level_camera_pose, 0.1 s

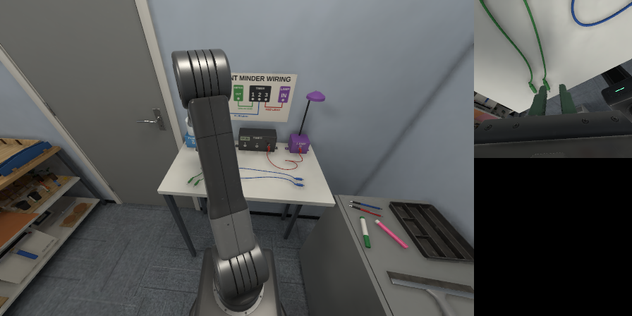R -150 548 565, -21 94 -27, 80 0 -60, 21. Base. Head 1 41. Camera 1505, 0 65 76, 100 0 0
R462637391479594473580500440021 B500500500 E500500

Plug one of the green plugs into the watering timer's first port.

R455639390484594470588500452021
